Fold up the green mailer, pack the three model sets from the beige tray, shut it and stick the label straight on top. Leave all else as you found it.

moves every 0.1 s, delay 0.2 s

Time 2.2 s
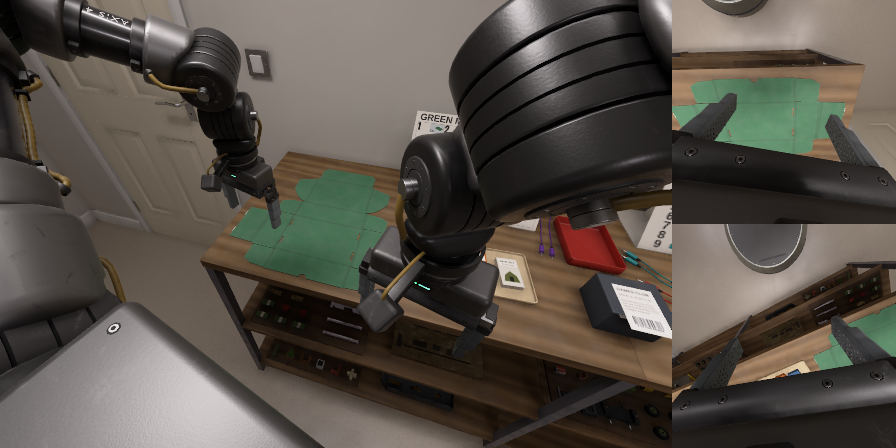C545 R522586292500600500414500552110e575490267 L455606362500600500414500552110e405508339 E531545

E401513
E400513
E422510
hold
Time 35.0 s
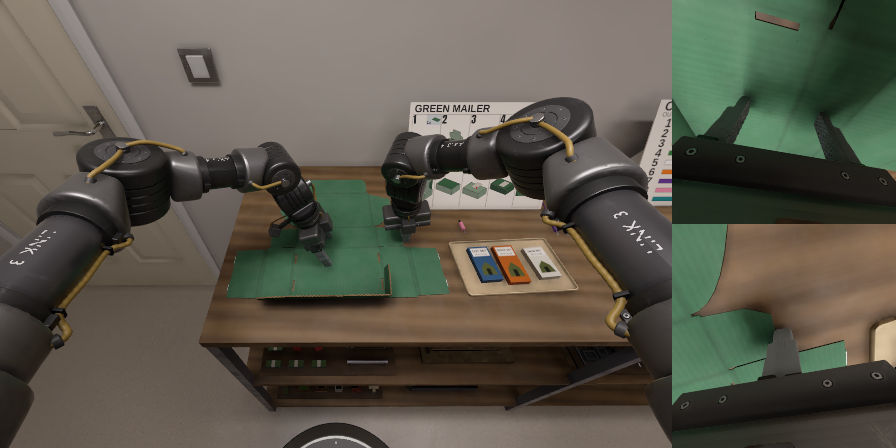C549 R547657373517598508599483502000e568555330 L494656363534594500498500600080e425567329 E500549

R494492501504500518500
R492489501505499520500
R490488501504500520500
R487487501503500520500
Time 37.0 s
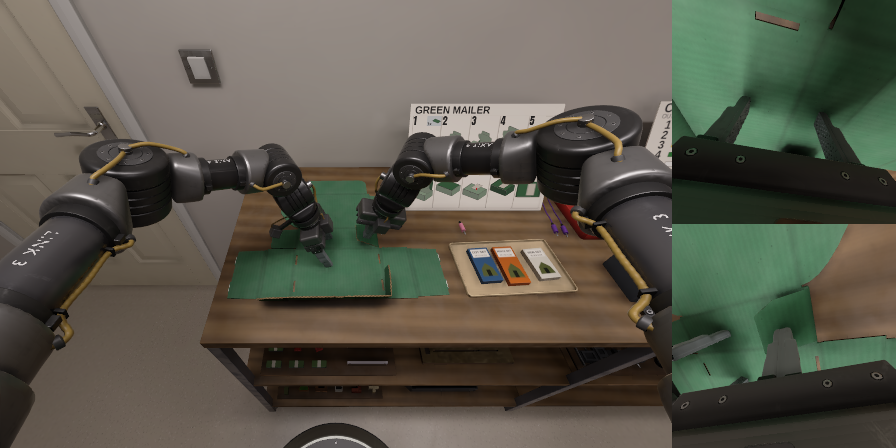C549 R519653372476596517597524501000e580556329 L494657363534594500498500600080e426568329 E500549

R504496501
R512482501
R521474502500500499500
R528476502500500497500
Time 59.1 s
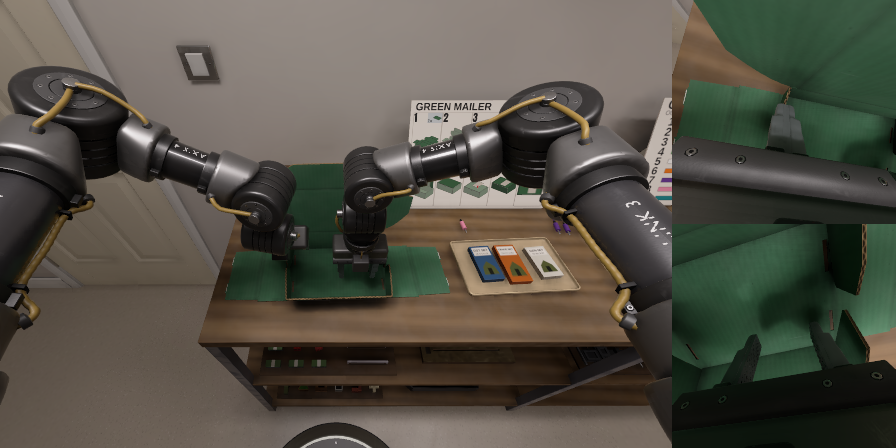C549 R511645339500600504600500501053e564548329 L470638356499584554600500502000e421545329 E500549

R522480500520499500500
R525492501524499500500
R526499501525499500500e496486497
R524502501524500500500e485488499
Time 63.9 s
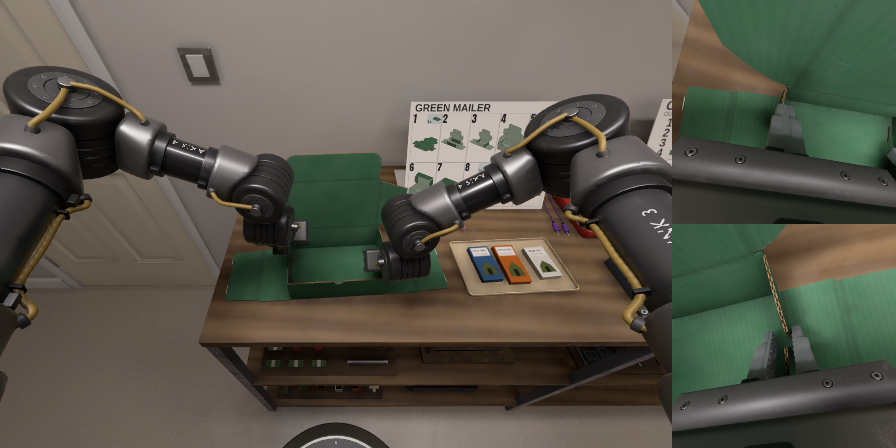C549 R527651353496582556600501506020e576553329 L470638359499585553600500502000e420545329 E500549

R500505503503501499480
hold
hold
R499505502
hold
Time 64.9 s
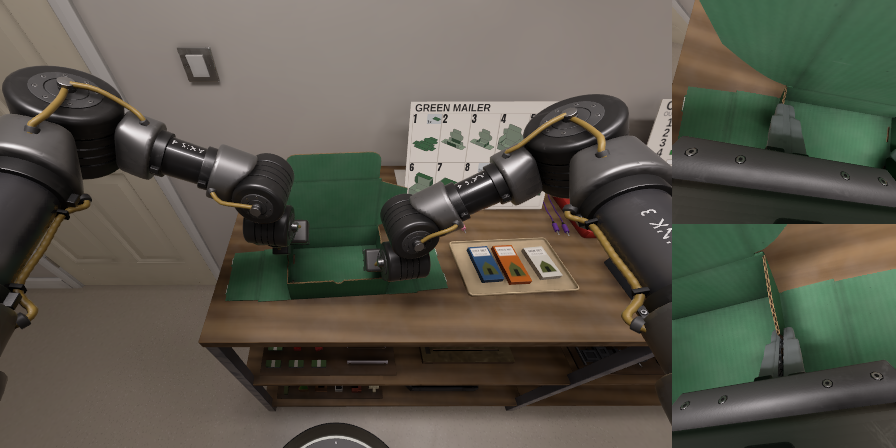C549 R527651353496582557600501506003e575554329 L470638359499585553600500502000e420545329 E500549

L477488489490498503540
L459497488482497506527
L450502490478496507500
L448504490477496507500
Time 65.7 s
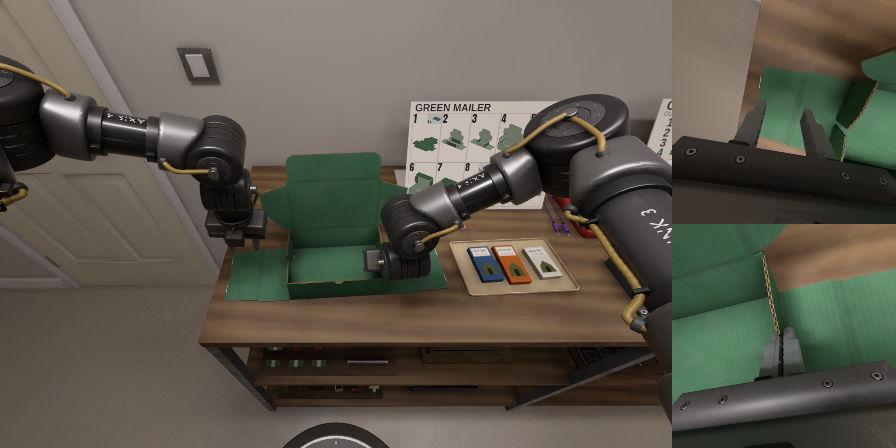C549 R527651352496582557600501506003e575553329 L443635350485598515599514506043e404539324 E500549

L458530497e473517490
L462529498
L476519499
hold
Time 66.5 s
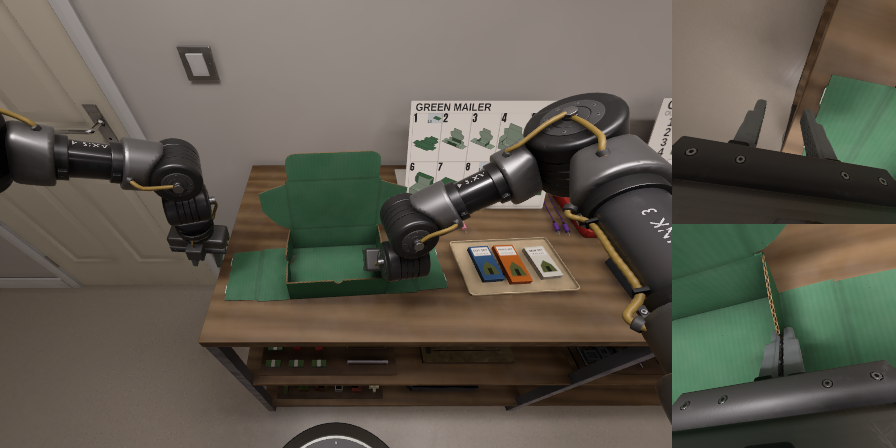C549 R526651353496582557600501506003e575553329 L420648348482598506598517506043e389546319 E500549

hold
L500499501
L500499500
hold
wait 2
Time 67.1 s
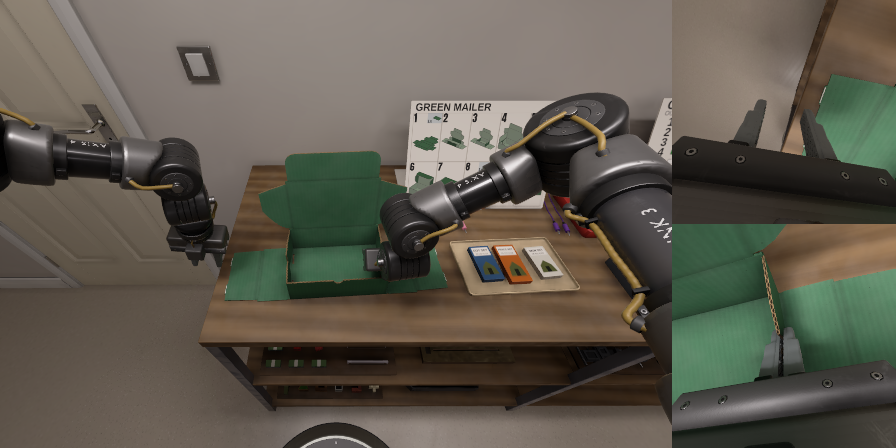C549 R526651353496582557600500506002e575553329 L420648347482598506598517506043e389546319 E500549

L501509500
L502517499499499501500
L504520499
L505517500500499500500
L506510501
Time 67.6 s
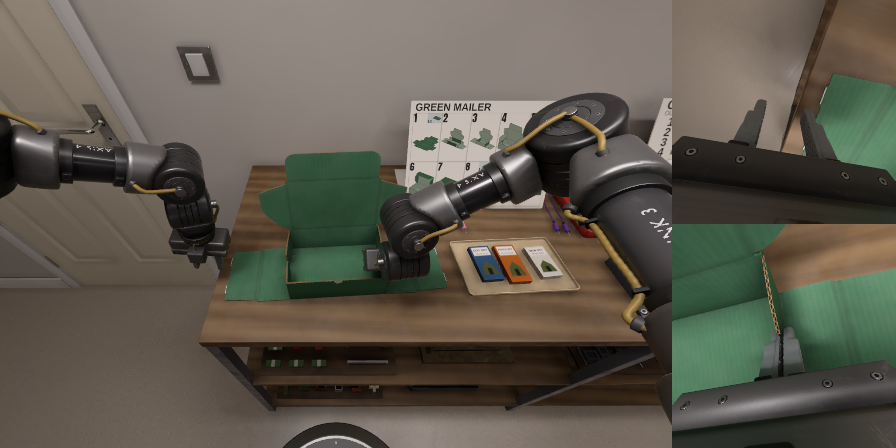C549 R527651353496582557600500506002e575553329 L421651347482598506598518506043e390548319 E500549

L508504501
L510502501
L510502501
L509502501
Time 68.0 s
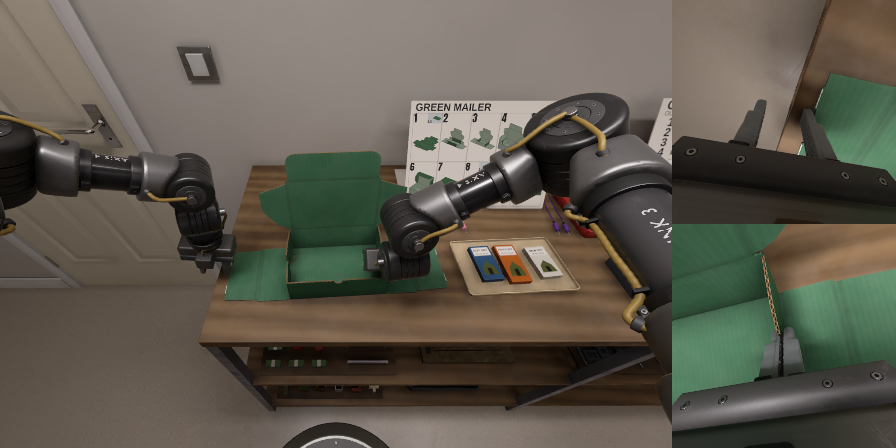C549 R527651353496582557600500506002e575553329 L423655347482598506598518507043e393551321 E500549

L509501501
R501505502 L510501502500501495500
L511499502500501490500
L511497501502500486500
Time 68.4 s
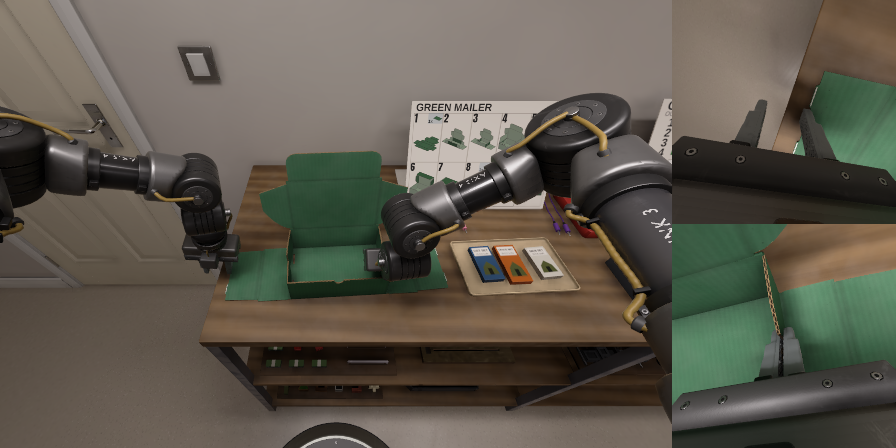C549 R527651353496582557600500506002e576553329 L425655347481598506598519507042e395551322 E500549

L510494501503500483500
L513491501504501479500
L515489501504501478500
R497505502 L515489501504500480500
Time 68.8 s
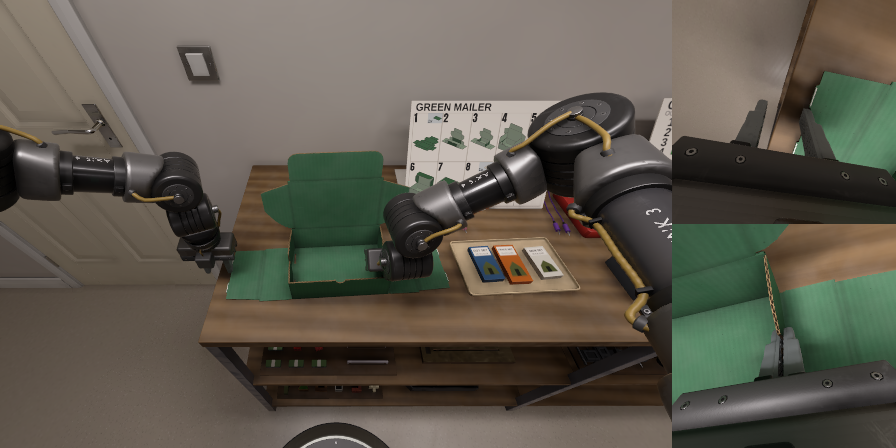C549 R528651352496582557600500507003e577553329 L426654347495600508600505508041e385552317 E500549

R499505501 L509490502503499483500
L509492502503500486500
L511496503503500489500e488502489
L511505503502500496500e502503502
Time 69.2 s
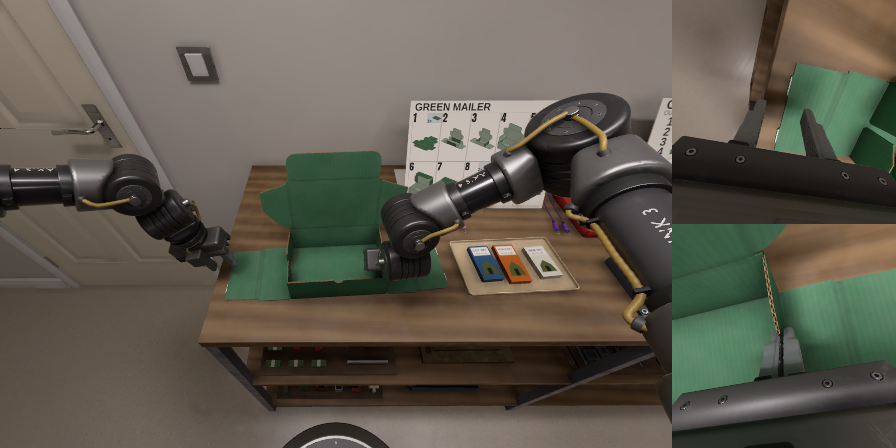C549 R527651353496582557600500506002e576553329 L431650347521597513597478507043e372553307 E500549

L512511503500500501500
L514512503499500505500
L513509503500499506500
L514506502501499504500
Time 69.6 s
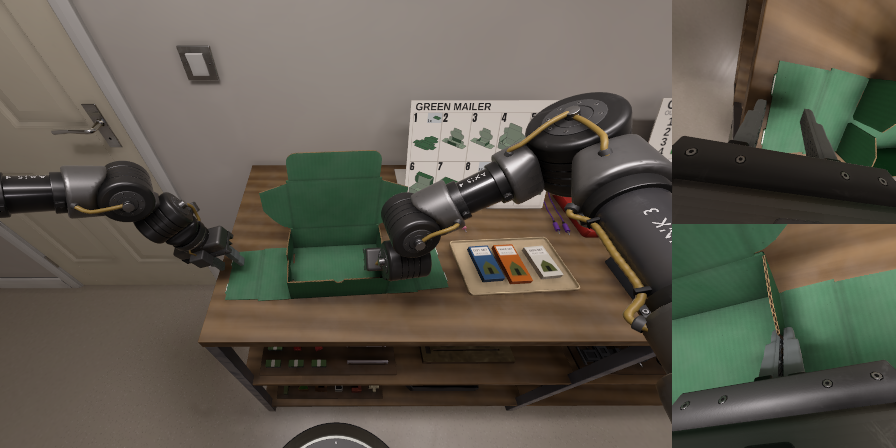C549 R527650353496582557600500506002e576553329 L436651348528595516595470506043e371555307 E500549

L512502501502499502500
L506494504504499498500
L501487506506499494500
L503483506508498490500
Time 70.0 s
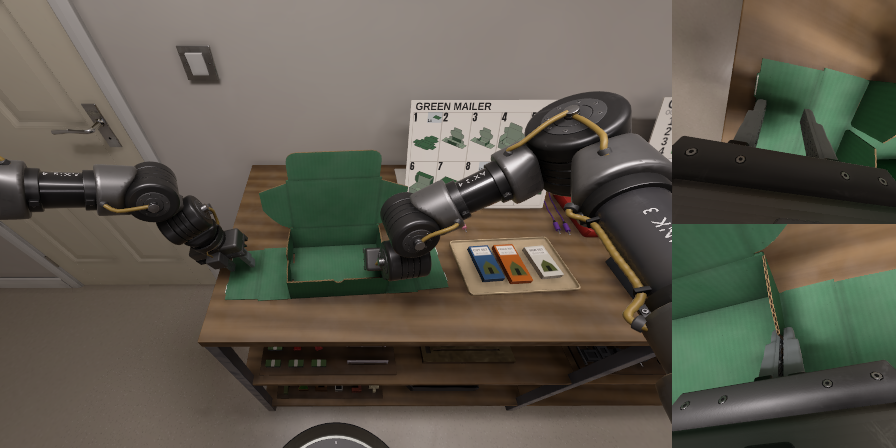C549 R527650353496582557600500506002e575553329 L441653349523596517597476507043e378556312 E500549

L510482504509497487500
L517483503510496484500
L519484503510496483500
L513490502506497489500
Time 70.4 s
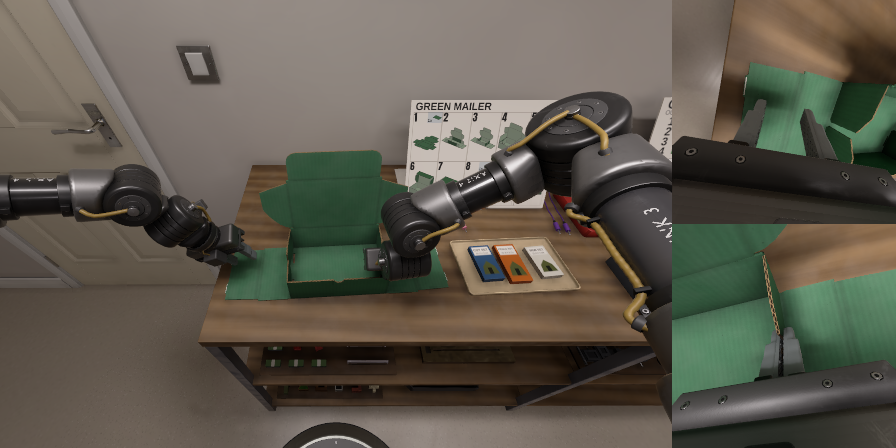C549 R527650353496582557600500506002e576553329 L443647351533590528593464507043e371556306 E500549

hold
hold
hold
hold
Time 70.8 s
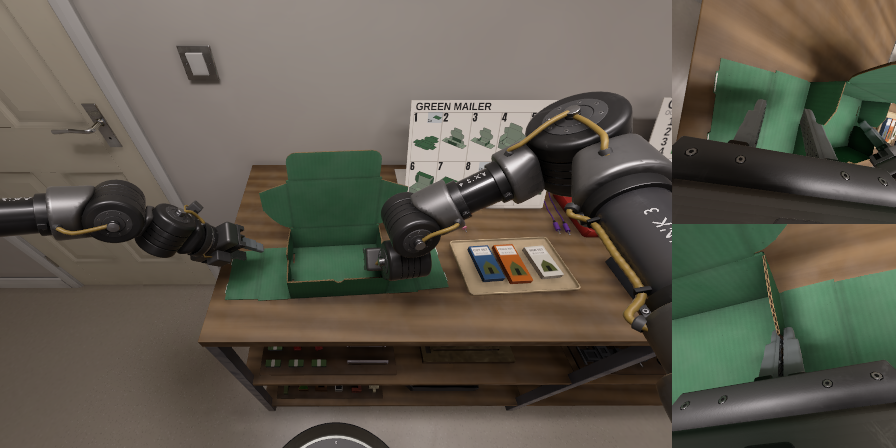C549 R527650353496582557600500506002e576553329 L449642351545581537586449506043e366560301 E500549

hold
hold
L499501500
hold
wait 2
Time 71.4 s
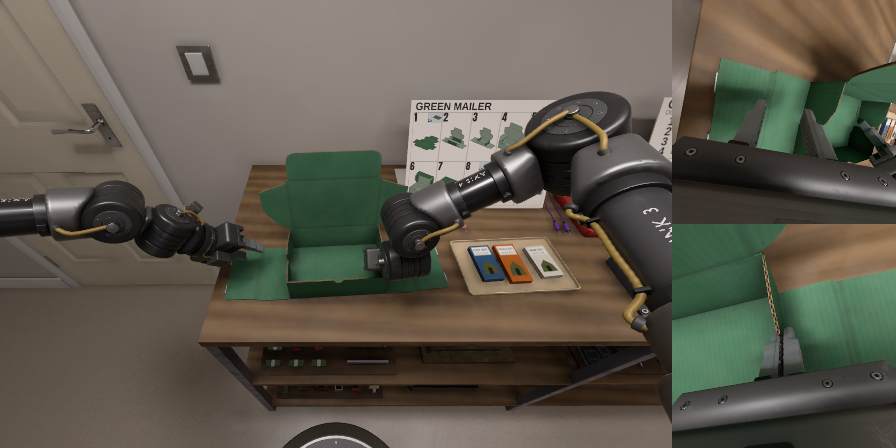C549 R527650353496582557600500506002e575553329 L449642351545581537586449506043e365560300 E500549

L491501499496501508500
L481502496492502517500
L477500496490502521500e523470524
L475500495489502523500
L474500495489502523500
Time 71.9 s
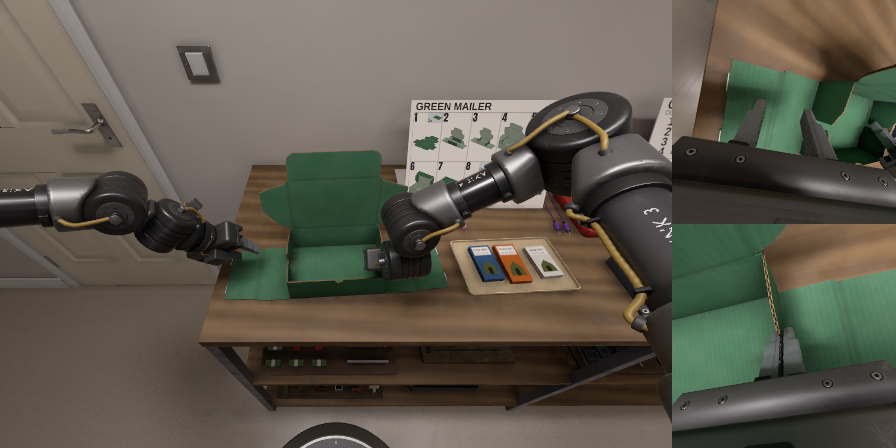C549 R527650353496582557600500506002e576553329 L445642350537587532591459507043e368556303 E500549

L474500495489501523500
L473500496490501523500
L473501496490501522500
L470513496492501518500
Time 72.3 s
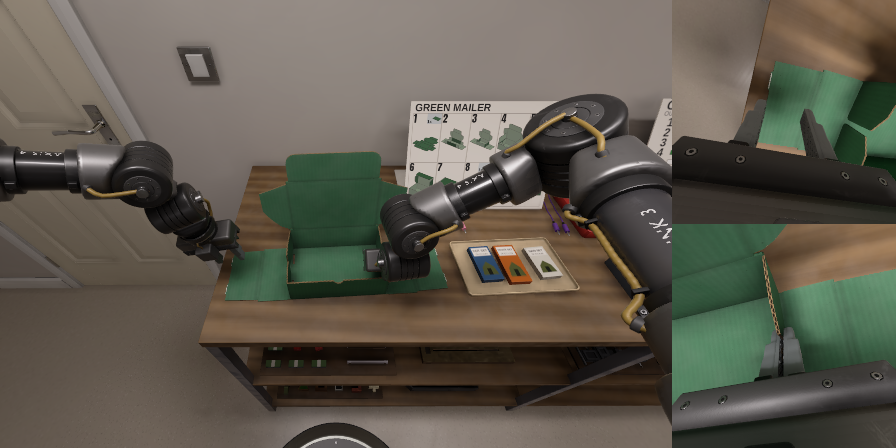C549 R527651353496582557600500506002e575553329 L435643348509598518599490509043e379547313 E500549

L469524497494501513500
L479528498
L493523500
L501518500
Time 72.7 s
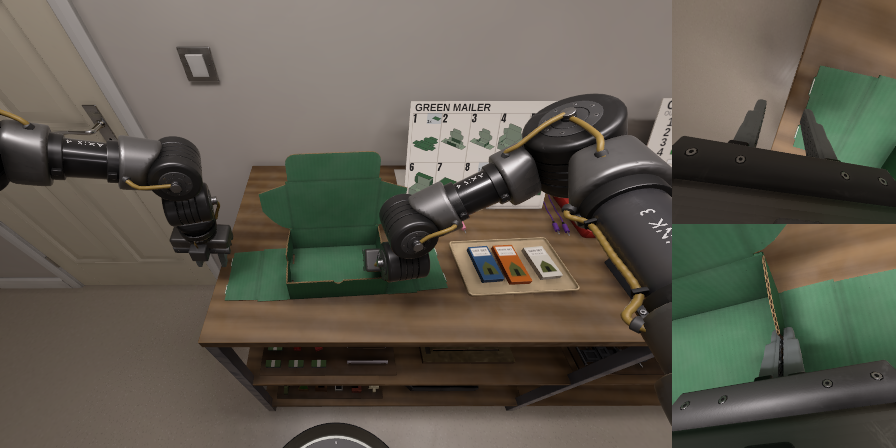C549 R526651353496582557600500506002e575553329 L423648346484598507599516507043e388546318 E500549

L504513501
L504509500
L505504501
L507503501e508499505
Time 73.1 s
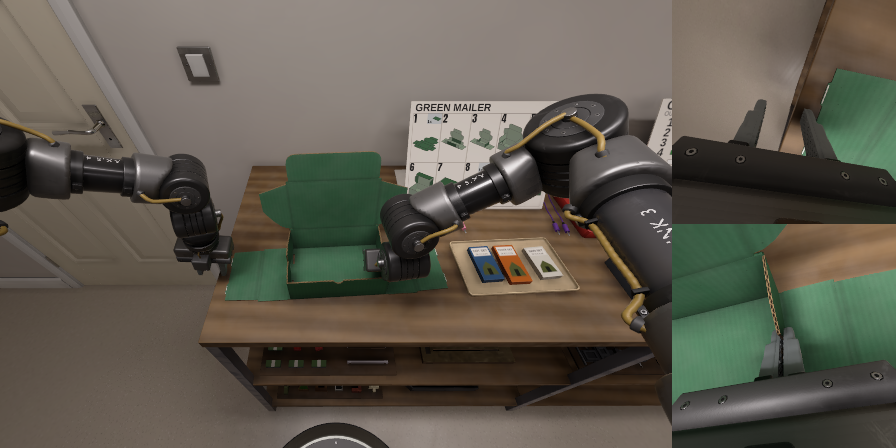C549 R527651353496582557600500506002e575553329 L422655346482598506598517506043e390552319 E500549

L510503501
L512503502
L512503502
L509503502
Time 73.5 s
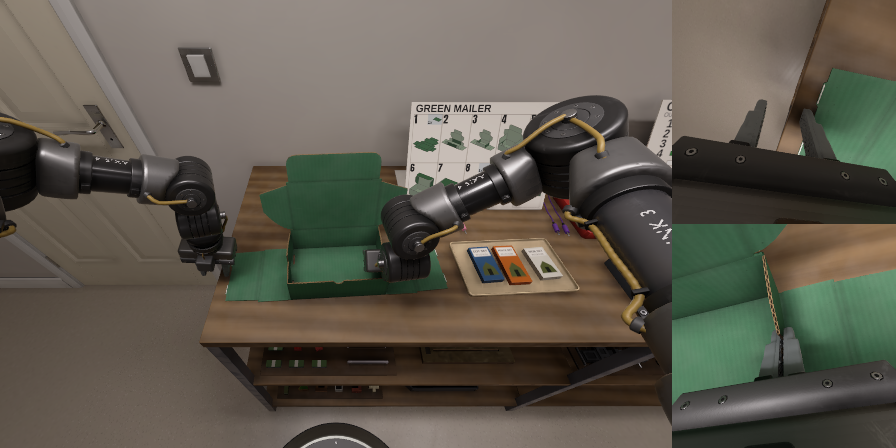C549 R527652353496582557600500506002e576554329 L423656346482598506598518507042e393552321 E500549

R501505502
hold
L508503502500500499500
hold
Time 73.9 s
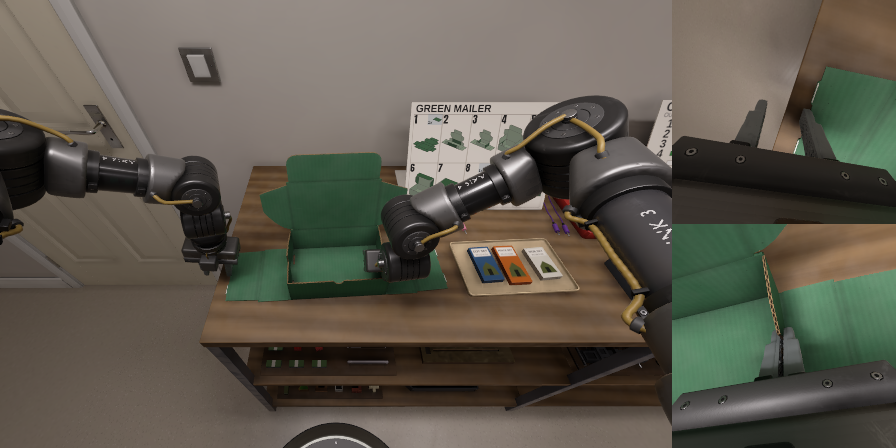C549 R527652353496582557600500506002e576554329 L425656346481598506598519506041e394552322 E500549

hold
L507503502500500497500
L507502502500500496500
L507500502501500494500
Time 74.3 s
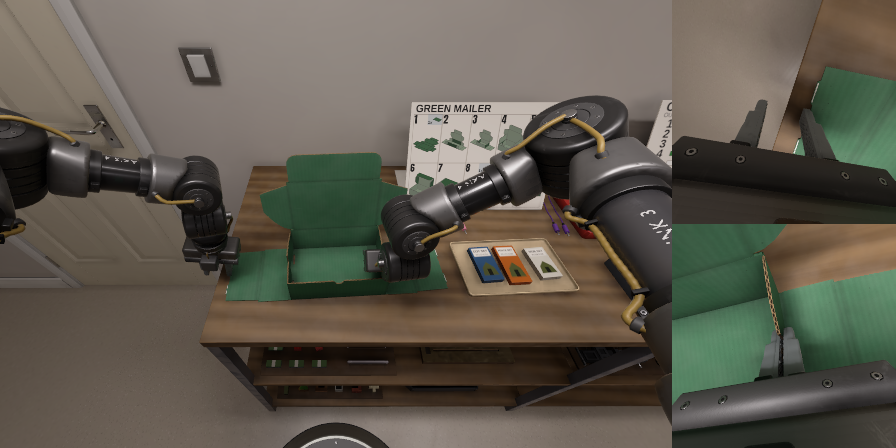C549 R527652353496582557600500506002e576554329 L425656346480598506598519506041e395552322 E500549

L507499502501500491500
R500505502502500500500 L506497501502500487500
L506494500503500483500
R498505501 L509491500503500481500
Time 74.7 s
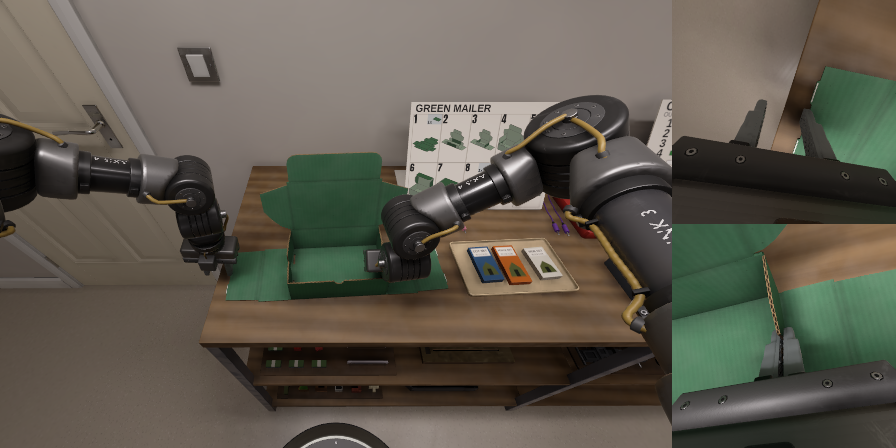C549 R527652352496582557600500506002e576554329 L425656346486599506599513506042e391552319 E500549

L510490501503500481500
L509493501503501486500
hold
hold
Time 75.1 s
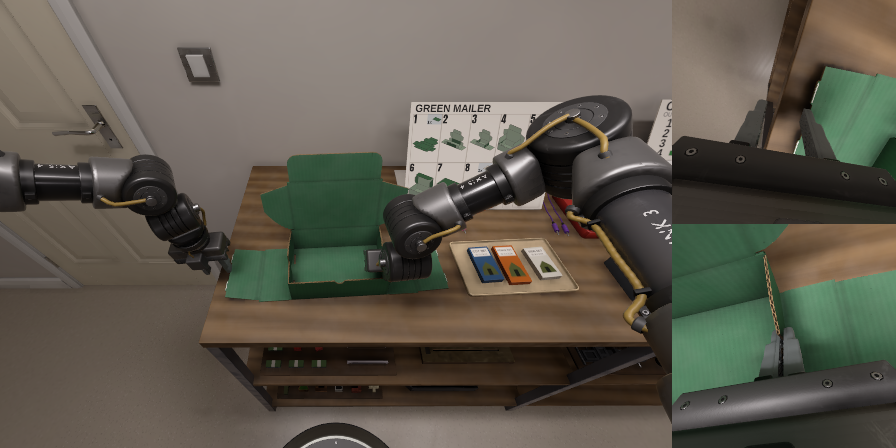C549 R527652353496582557600500507002e577554329 L426653346509599510599491507042e376553311 E500549

hold
L511496501501500493500
L516492502502500487500
L519492503503500486500
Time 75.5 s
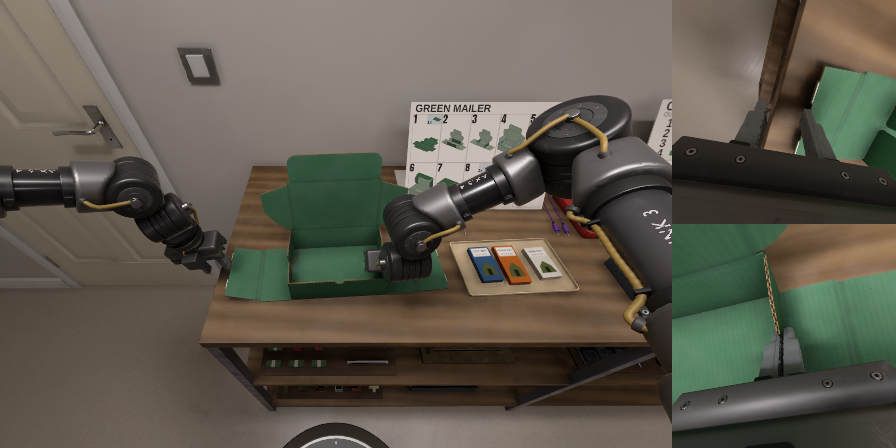C549 R527652353496582557600500507002e577554329 L427652346513598512599486506042e373553308 E500549

L520497504503500488500
L522506505502500494500
R500505502 L518513505500500501500
L516512505500500505500
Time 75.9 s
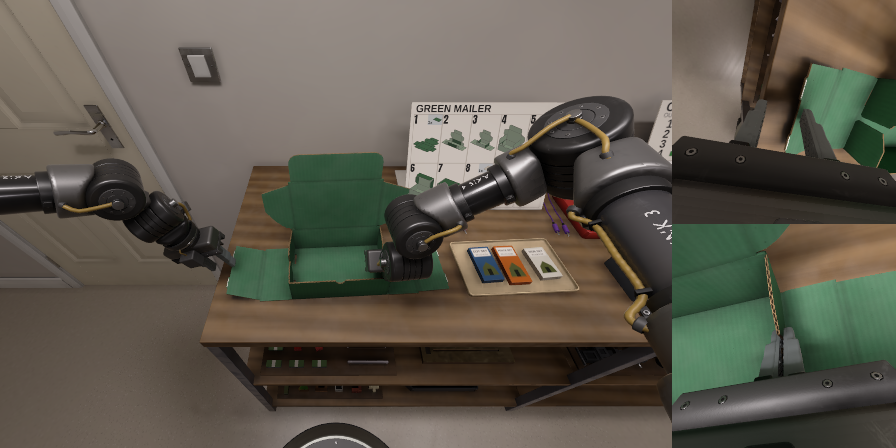C549 R527652353496582557600501507003e577554329 L432649347529595516595470506043e368555304 E500549

R500505502 L514510503500500506500
L514506502501499504500
L512501503502499501500e510497508
L508493505504499498500e499495500
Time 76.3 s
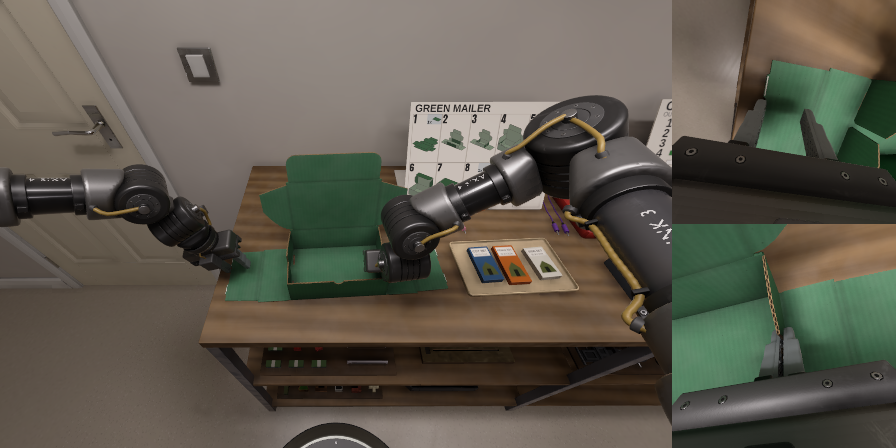C549 R527652352496582557600501506002e576554329 L438654348524596516597474506043e375557310 E500549

L503486507506498495500
L506482507508497490500
L511482505509497487500
L517484504510497484500
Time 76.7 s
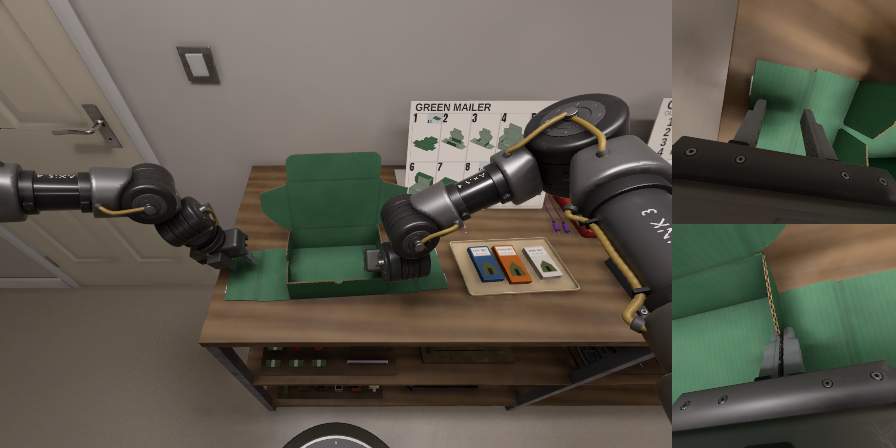C549 R527651352496582557600501506002e575553329 L442651350526594522596472507043e375556310 E500549

L518486503509496483500
L512491502506497489500
hold
L502500501
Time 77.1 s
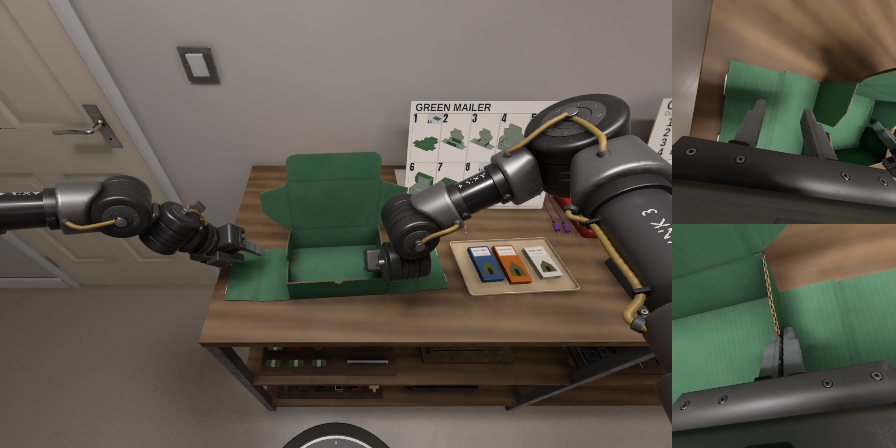C549 R527651352496582557600501506002e576553329 L448644351543583535588452506043e367560302 E500549

L501501501500500499500
hold
hold
L490502499496501509500
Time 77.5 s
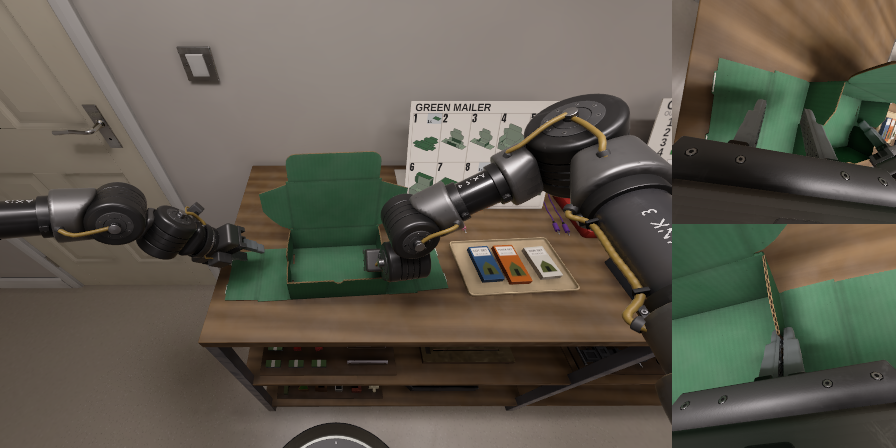C549 R527651352496582557600501506002e576553329 L449643351546581538586449506043e365561301 E500549

L481502496491502518500
L476501496490502522500
Re496506500 L475501496489502522500e527471524
L473500496489502522500
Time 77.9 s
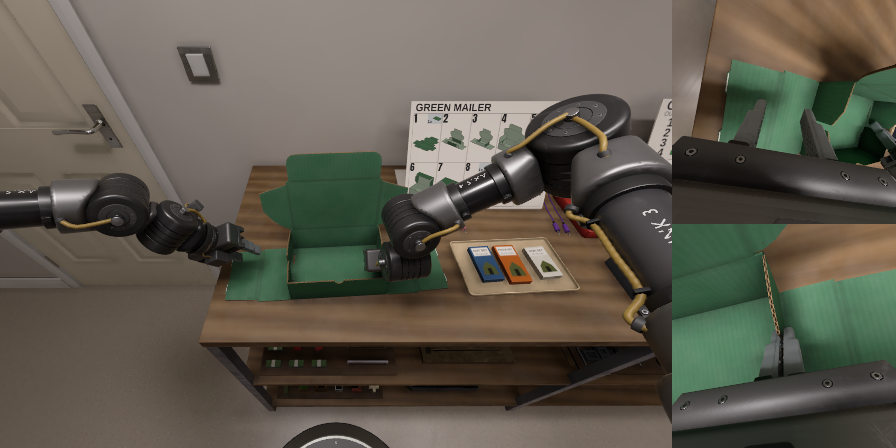C549 R527651353496582557600500506002e576553329 L446643350537587532591459507043e369557304 E500549

L473499496489501523500
L473500495489501523500
L472502495490502522500
L469513496492502518500
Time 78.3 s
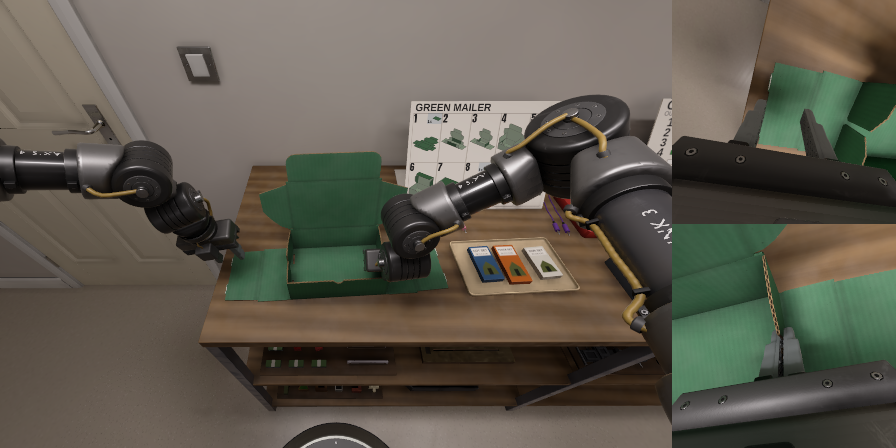C549 R527651353496582557600500506002e576554329 L435643348509598518599490508043e379547313 E500549

L469524497494501513500
L480527498497500507500
L493523500
L501518501
